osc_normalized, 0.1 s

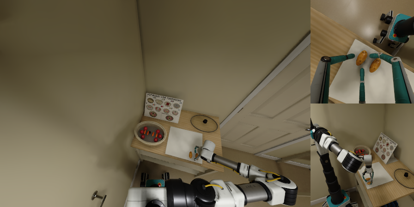R 301 -406 47, 0 0 -100, 25 97 0, 55, tips 0 -34 199, 29 17 199, -30 17 199. Base. Camera 46 -12 1195, 61 1 -79, 0 -100 -1

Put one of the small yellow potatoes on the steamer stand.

[-0.005, 0.001, -0.026, 0.000, 0.000, 0.000, 0.35, 0.000, 0.000, 0.000, 0.000, 0.000, 0.000, 0.000, 0.000, 0.000, 0.000, 0.000, 0.000]
